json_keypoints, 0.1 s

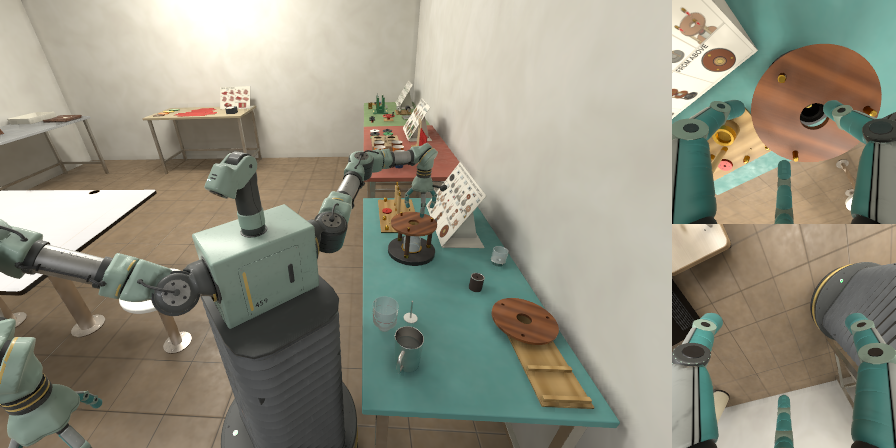R 171 -470 220, 0 0 -100, 0 100 0, 142, tips 0 -82 147, 71 41 147, -71 41 147. L -83 774 207, 1 0 -100, 73 -68 1, 99, tips 0 58 147, 50 -28 147, -50 -29 146. Base. Camera 730 -222 867, -72 48 -50, 58 82 -4
{"right": {"points": [170.8, -469.9, 339.6, 170.8, -551.3, 219.9, 170.9, -389.2, 219.4], "thumb": [0.0, -81.8, 146.7], "index": [70.7, 40.8, 146.7], "middle": [-70.7, 40.8, 146.7]}, "left": {"points": [-84.8, 774.2, 327.0, -39.3, 733.3, 207.8, -126.8, 814.4, 206.3], "thumb": [0.0, 57.6, 146.6], "index": [50.0, -28.3, 146.5], "middle": [-50.3, -28.6, 146.3]}, "base": [0.0, 0.0, 0.000]}

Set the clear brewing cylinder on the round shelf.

{"right": {"points": [171.1, -469.7, 339.7, 171.0, -551.1, 219.9, 171.1, -389.0, 219.5]}, "left": {"points": [-17.6, 768.4, 340.1, 20.5, 734.9, 220.8, -51.9, 800.7, 219.3], "thumb": [0.0, 47.2, 146.6], "index": [40.5, -23.1, 146.5], "middle": [-39.4, -22.9, 146.3]}, "base": [0.0, 0.1, 0.000]}
